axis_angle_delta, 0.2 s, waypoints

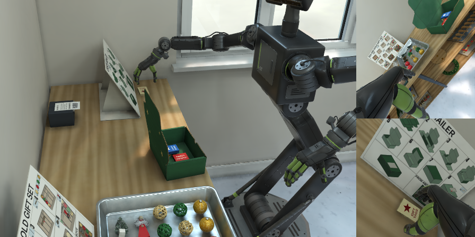R 520 -527 871, -1 0 -100, 100 5 -1, 76, tips 15 1 124, 21 93 125, 4 92 125, -13 93 121, -27 94 107. L 175 540 993, 4 17 -98, -98 21 0, 96, tips 15 12 123, 21 -106 124, 4 -106 125, -13 -107 121, -28 -104 102. Base. Camera 802 1416 1791, -20 -84 -51, -98 22 2

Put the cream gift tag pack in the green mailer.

right position: 0.2 -0.8 -0.4; rotation: -0.89 -0.45 -0.11 0.4; gripper: 7.7; thumb: 0.0 0.0 0.0; index: 0.0 0.1 0.0; middle: 0.0 0.0 0.0; ring: 0.0 0.0 0.0; little: -0.1 0.0 0.0
left position: 0.0 0.0 0.0; rotation: -0.57 -0.17 -0.81 0.6; gripper: 9.6; thumb: 0.0 0.0 0.0; index: 0.0 0.0 0.0; middle: 0.0 0.0 0.0; ring: 0.0 0.1 0.0; little: 0.0 -0.1 0.0
base: 0.0 0.0 0.0
